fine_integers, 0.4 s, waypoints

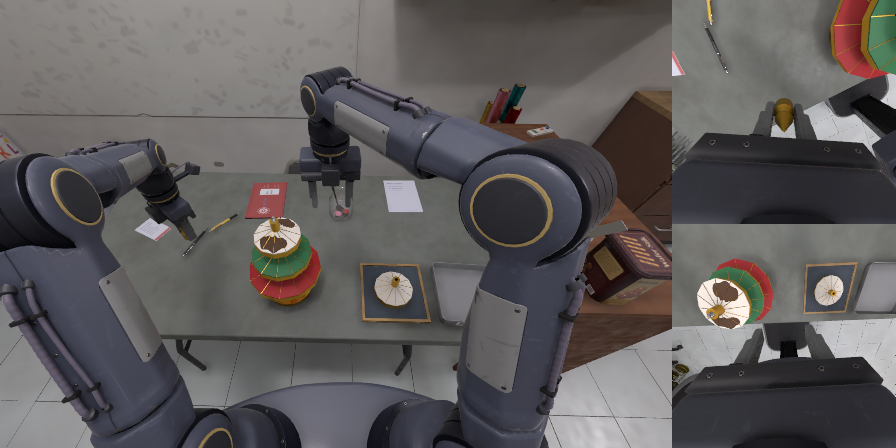R 478 -3 395, -1 -1 -100, 0 -100 1, 60. L 512 370 261, -1 0 -100, -63 -78 1, 27. Base. Camera 52 -1 801, 66 -2 -75, -3 -100 0
47770,-292,39485,31356,-8,-120,5956,51207,36960,26108,29574,-10408,-93,2739,0,0,0

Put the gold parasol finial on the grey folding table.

49377,12435,36892,31411,-4,-65,5956,51427,38262,11307,29611,-10421,-58,2376,8,12,1
